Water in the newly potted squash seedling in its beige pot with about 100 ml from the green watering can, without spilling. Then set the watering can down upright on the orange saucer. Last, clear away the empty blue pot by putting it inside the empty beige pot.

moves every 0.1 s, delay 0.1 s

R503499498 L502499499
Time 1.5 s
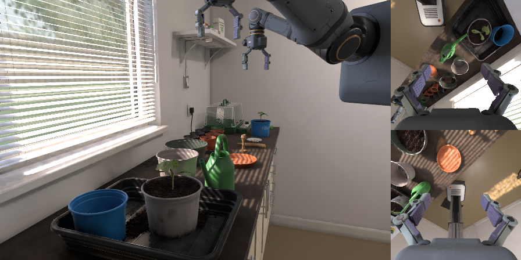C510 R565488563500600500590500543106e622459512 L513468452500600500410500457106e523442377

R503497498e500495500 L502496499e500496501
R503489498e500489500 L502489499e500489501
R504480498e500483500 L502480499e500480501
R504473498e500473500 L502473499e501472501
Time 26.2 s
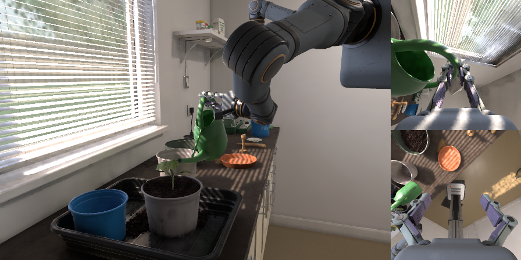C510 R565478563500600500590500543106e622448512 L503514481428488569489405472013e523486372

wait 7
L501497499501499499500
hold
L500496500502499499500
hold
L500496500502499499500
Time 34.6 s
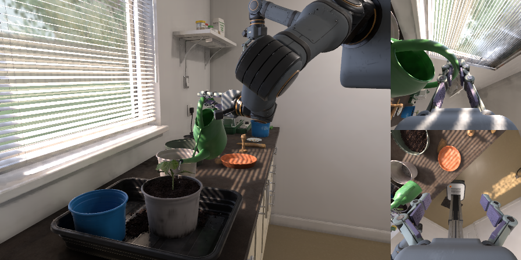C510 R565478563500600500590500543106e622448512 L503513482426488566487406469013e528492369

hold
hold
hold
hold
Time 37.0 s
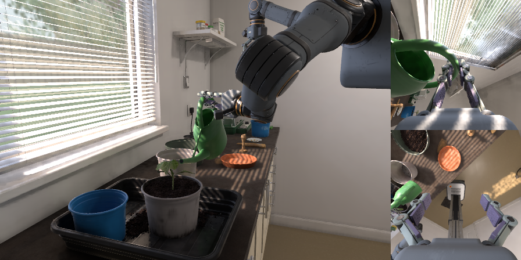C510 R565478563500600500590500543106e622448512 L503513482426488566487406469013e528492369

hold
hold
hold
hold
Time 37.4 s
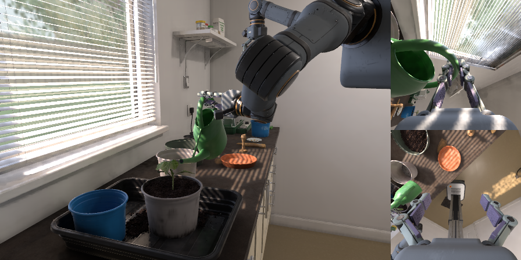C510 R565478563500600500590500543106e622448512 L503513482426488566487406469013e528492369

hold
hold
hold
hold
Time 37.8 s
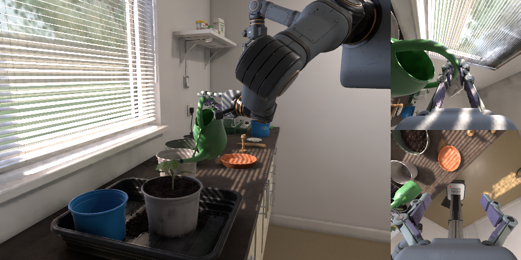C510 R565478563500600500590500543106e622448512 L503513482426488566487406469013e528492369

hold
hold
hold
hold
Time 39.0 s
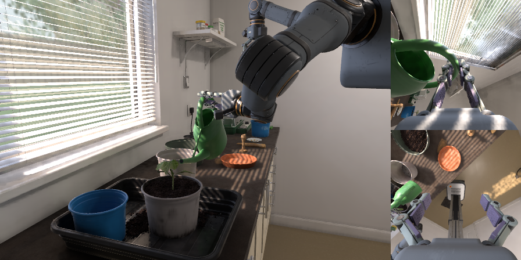C510 R565478563500600500590500543106e622448512 L503513482426488566487406469013e528492369

hold
hold
hold
hold
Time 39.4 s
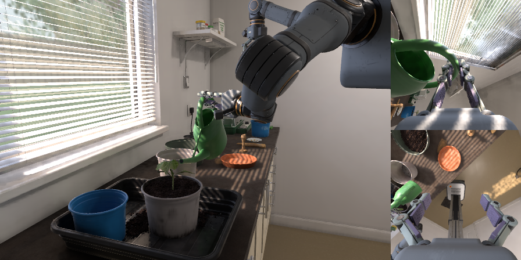C510 R565478563500600500590500543106e622448512 L503513482426488566487406469013e528492369

hold
hold
hold
hold
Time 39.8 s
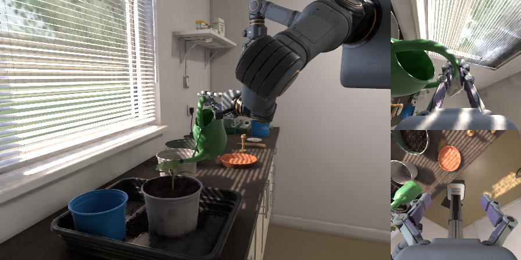C510 R565478563500600500590500543106e622448512 L503513482426488566487406469013e528492369

hold
hold
hold
hold
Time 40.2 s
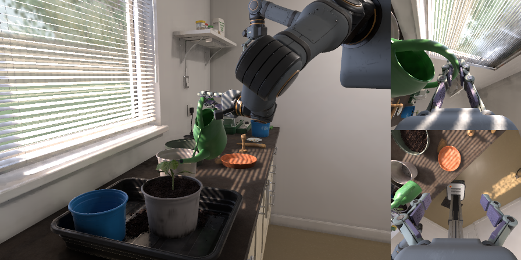C510 R565478563500600500590500543106e622448512 L503513482426488566487406469013e528492369

hold
hold
hold
hold
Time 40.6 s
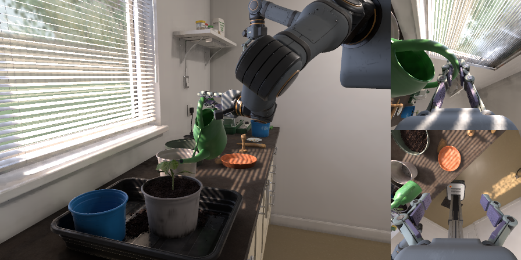C510 R565478563500600500590500543106e622448512 L503513482426488566487406469013e528492369

hold
hold
hold
hold
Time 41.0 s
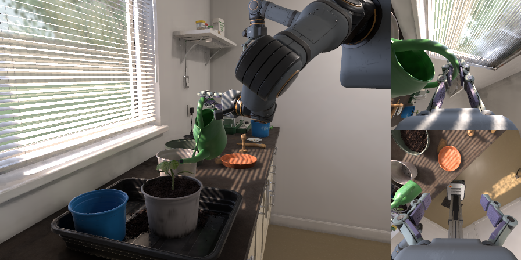C510 R565478563500600500590500543106e622448512 L503513482426488566487406469013e528492369

hold
hold
hold
hold
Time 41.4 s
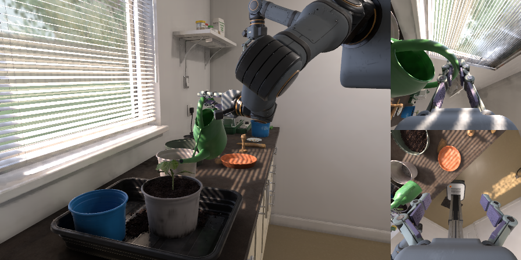C510 R565478563500600500590500543106e622448512 L503513482426488566487406469013e528492369

hold
hold
hold
hold
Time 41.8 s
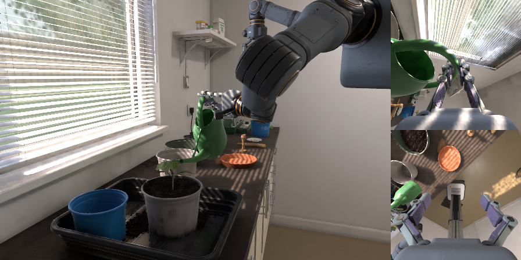C510 R565478563500600500590500543106e622448512 L503513482426488566487406469013e528492369

hold
hold
hold
hold
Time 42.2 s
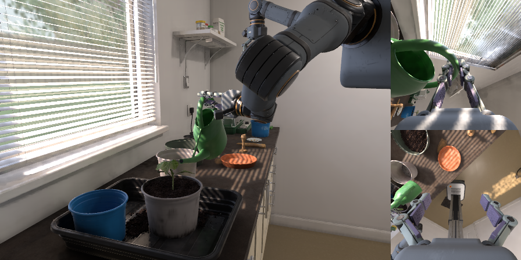C510 R565478563500600500590500543106e622448512 L503513482426488566487406469013e528492369

hold
hold
hold
hold
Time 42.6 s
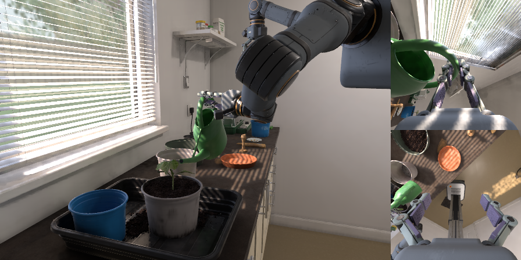C510 R565478563500600500590500543106e622448512 L503513482426488566487406469013e528492369

hold
hold
L502497498
hold
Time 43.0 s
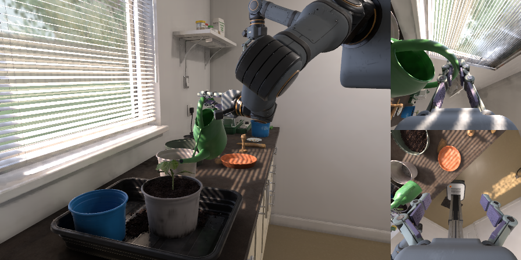C510 R565478563500600500590500543106e622448512 L503513482426488566487406469013e528492369

L501496498502500500500
L501496498
L501495498
L501495497502500500500
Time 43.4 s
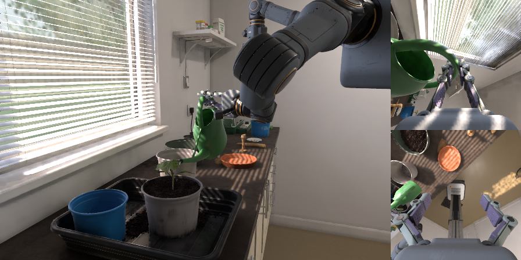C510 R565478563500600500590500543106e622448512 L502513482426488566487406469013e527491370

hold
hold
hold
hold
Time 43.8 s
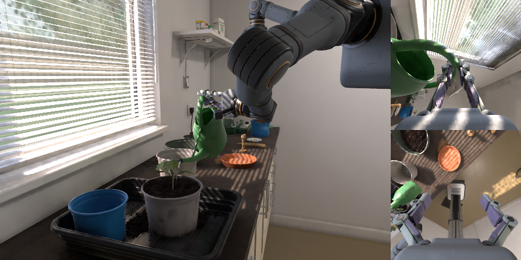C510 R565478563500600500590500543106e622448512 L502512481426487566487406468013e524488371

hold
hold
hold
hold
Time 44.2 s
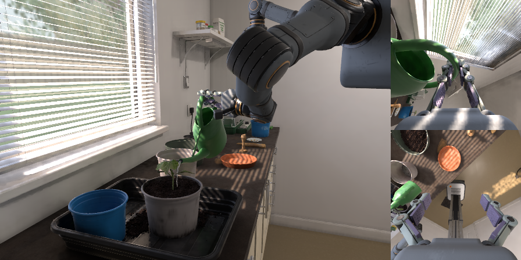C510 R565478563500600500590500543106e622448512 L502512481426487566487406468013e524488371

hold
hold
hold
hold
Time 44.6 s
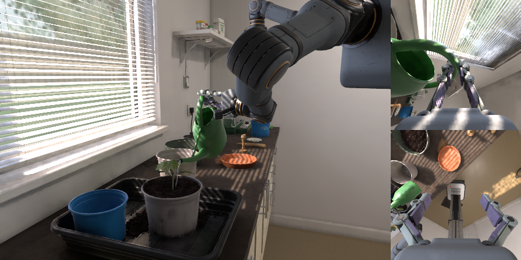C510 R565478563500600500590500543106e622448512 L502512481426487566487406468013e524488371

hold
hold
hold
hold
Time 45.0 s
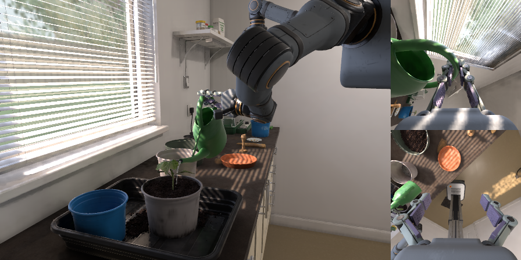C510 R565478563500600500590500543106e622448512 L502512481426487566487406468013e524488371

hold
hold
hold
hold
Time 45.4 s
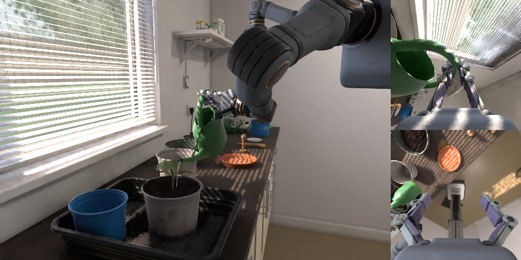C510 R565478563500600500590500543106e622448512 L502512481426487566487406468013e524488371

hold
hold
hold
hold
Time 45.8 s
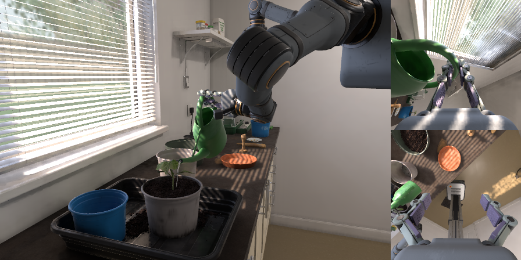C510 R565478563500600500590500543106e622448512 L502512481426487566487406468013e524488371

hold
hold
hold
hold
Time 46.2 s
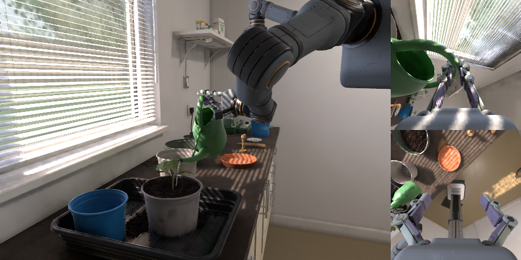C510 R565478563500600500590500543106e622448512 L502512481426487566487406468013e524488371

hold
hold
hold
hold
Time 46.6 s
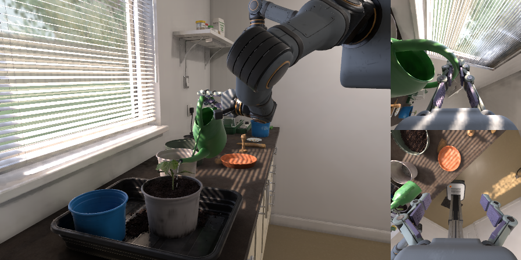C510 R565478563500600500590500543106e622448512 L502512481426487566487406468013e524488371

hold
hold
hold
hold
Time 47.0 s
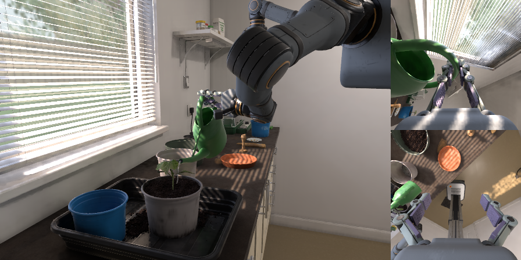C510 R565478563500600500590500543106e622448512 L502512481426487566487406468013e524488371

hold
hold
hold
hold
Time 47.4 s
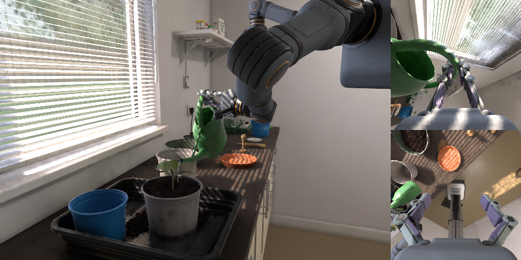C510 R565478563500600500590500543106e622448512 L502512481426487566487406468013e524488371

hold
hold
hold
hold
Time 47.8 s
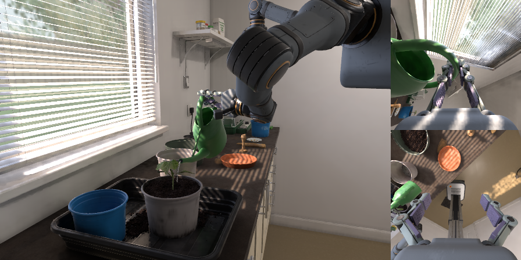C510 R565478563500600500590500543106e622448512 L502512481426487566487406468013e524488371

hold
hold
hold
hold
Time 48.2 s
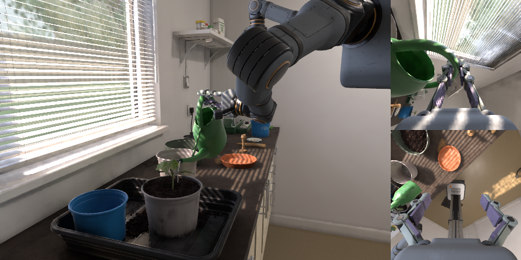C510 R565478563500600500590500543106e622448512 L502512481426487566487406468013e524488371

hold
hold
hold
hold
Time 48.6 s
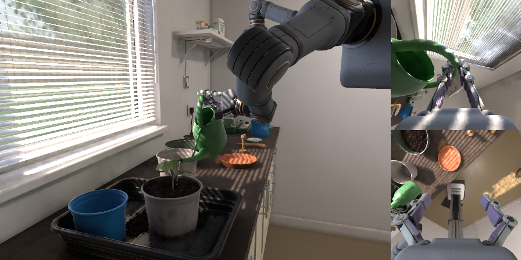C510 R565478563500600500590500543106e622448512 L502512481426487566487406468013e524488371

hold
hold
hold
hold
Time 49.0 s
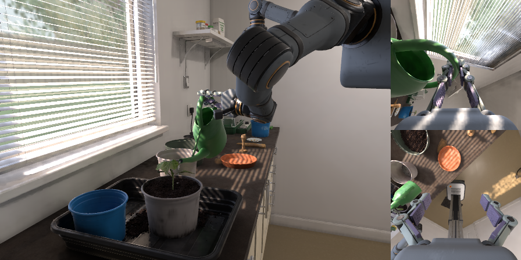C510 R565478563500600500590500543106e622448512 L502512481426487566487406468013e524488371

hold
hold
hold
hold
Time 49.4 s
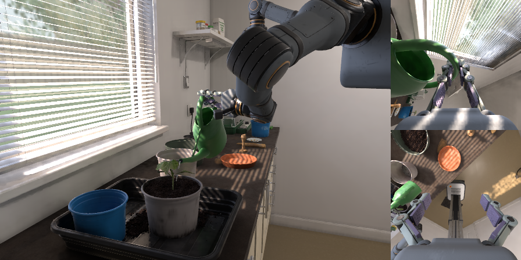C510 R565478563500600500590500543106e622448512 L502512481426487566487406468013e524488371

hold
hold
hold
hold
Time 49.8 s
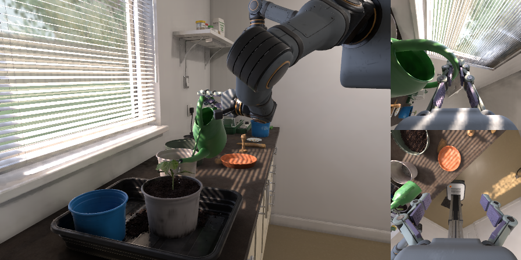C510 R565478563500600500590500543106e622448512 L502512481426487566487406468013e524488371

hold
hold
hold
hold
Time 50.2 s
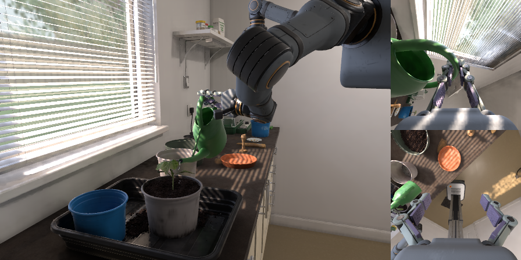C510 R565478563500600500590500543106e622448512 L502512481426487566487406468013e524488371

hold
hold
hold
hold
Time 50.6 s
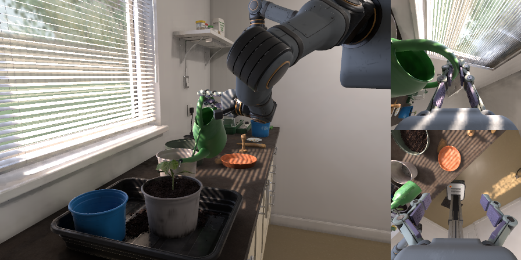C510 R565478563500600500590500543106e622448512 L502512481426487566487406468013e524488371

hold
hold
L502498499
L503499499500501500500
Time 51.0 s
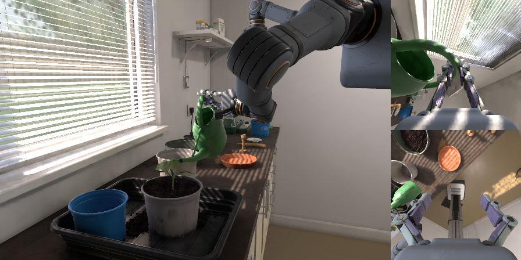C510 R565478563500600500590500543106e622448512 L502512481426487566487406468013e524488371

L505500500499501500500
L507501502498502501500
L508502502498502501500
L509502503498503501500
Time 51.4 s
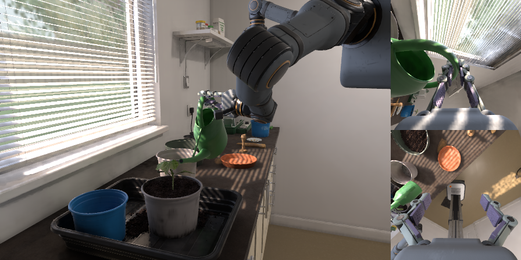C510 R565478563500600500590500543106e622448512 L503513482427488567487406469013e525489370

L509503502498503501500
L509503503498503501500
L507502502498503501500
L506501502
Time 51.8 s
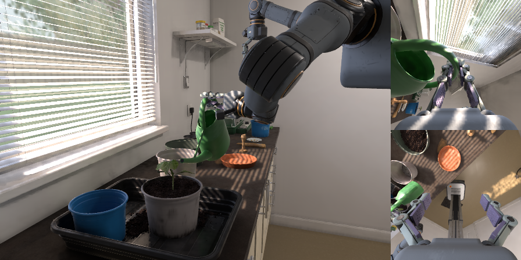C510 R565478563500600500590500543106e622448512 L505514483429489569487405472013e530493368

hold
hold
hold
hold
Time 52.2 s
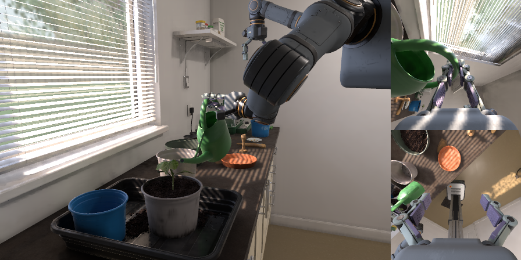C510 R565478563500600500590500543106e622448512 L506515483430490571487404474013e531494367

hold
hold
hold
hold
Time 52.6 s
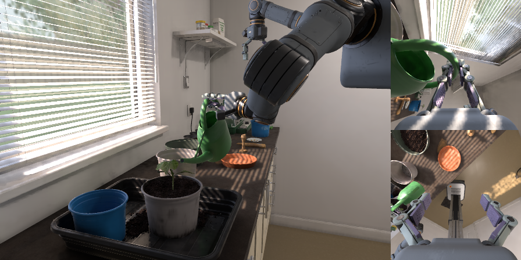C510 R565478563500600500590500543106e622448512 L506515483430490571487404474013e531494367

hold
hold
hold
hold
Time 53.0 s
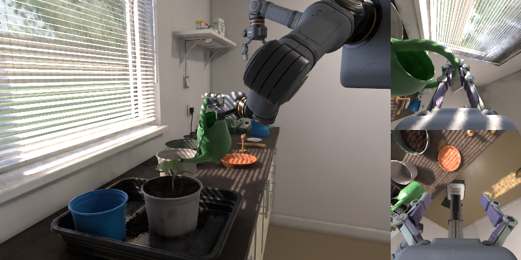C510 R565478563500600500590500543106e622448512 L506515483430490571487404474013e531494367

hold
hold
hold
hold
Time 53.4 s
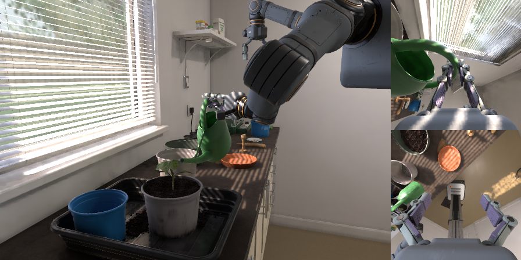C510 R565478563500600500590500543106e622448512 L506515483430490571487404474013e531494367

hold
hold
hold
hold
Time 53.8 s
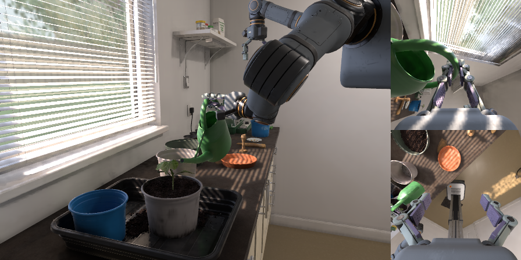C510 R565478563500600500590500543106e622448512 L506515483430490571487404474013e531494367

hold
hold
hold
hold
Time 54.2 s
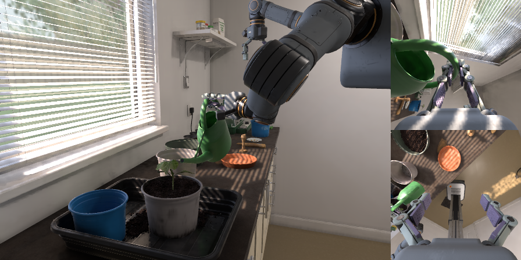C510 R565478563500600500590500543106e622448512 L506515483430490571487404474013e531494367

hold
hold
hold
hold
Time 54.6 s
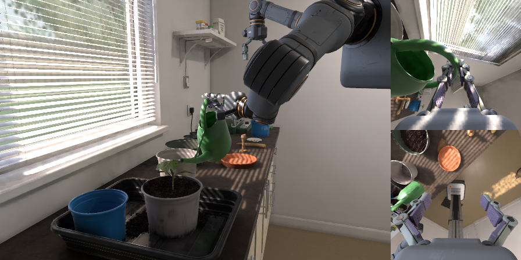C510 R565478563500600500590500543106e622448512 L506515483430490571487404474013e531494367

hold
hold
hold
hold
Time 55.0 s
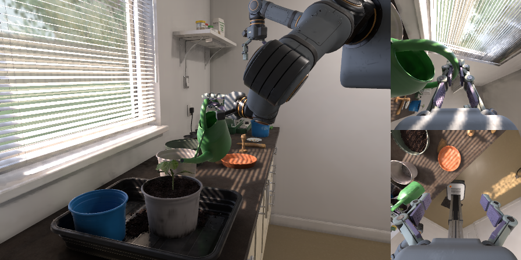C510 R565478563500600500590500543106e622448512 L506515483430490571487404474013e531494367

hold
hold
hold
hold
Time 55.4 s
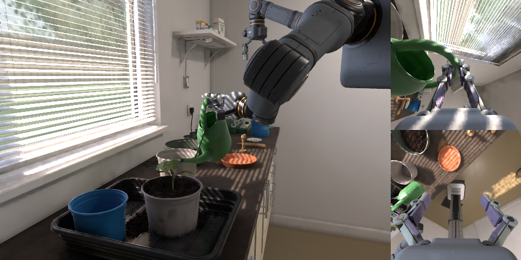C510 R565478563500600500590500543106e622448512 L506515483430490571487404474013e531494367

hold
hold
hold
hold
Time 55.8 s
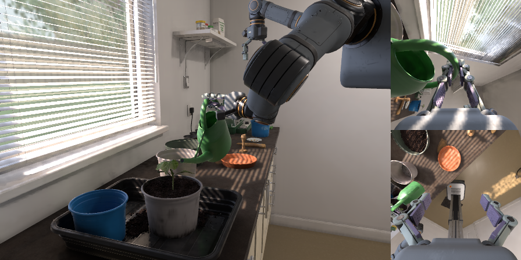C510 R565478563500600500590500543106e622448512 L506515483430490571487404474013e531494367

hold
hold
hold
hold
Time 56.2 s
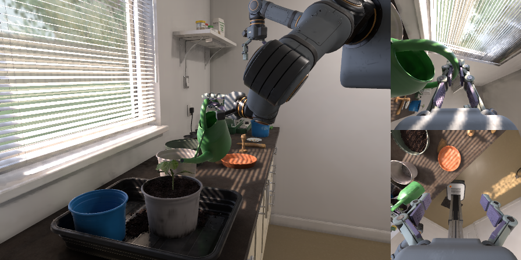C510 R565478563500600500590500543106e622448512 L506515483430490571487404474013e531494367

hold
hold
hold
hold
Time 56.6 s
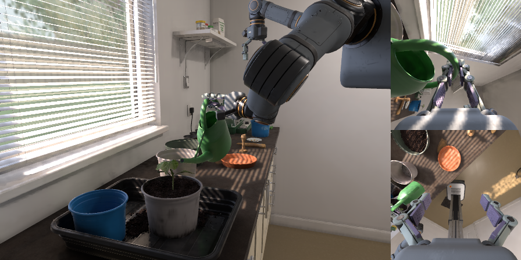C510 R565478563500600500590500543106e622448512 L506515483430490571487404474013e531494367

hold
hold
hold
hold
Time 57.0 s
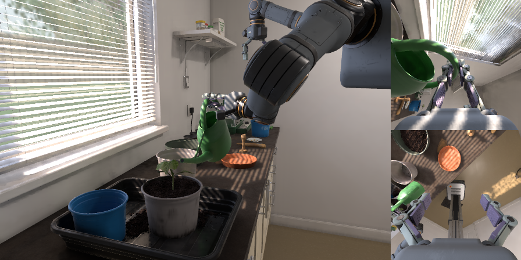C510 R565478563500600500590500543106e622448512 L506515483430490571487404474013e531494367

hold
hold
hold
hold
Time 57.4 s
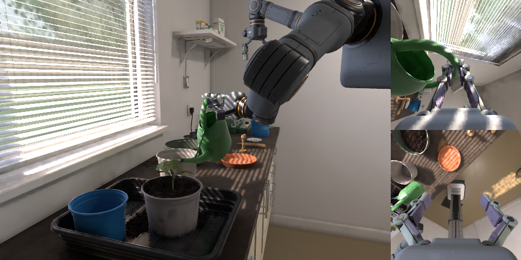C510 R565478563500600500590500543106e622448512 L506515483430490571487404474013e531494367

hold
hold
hold
L501497498
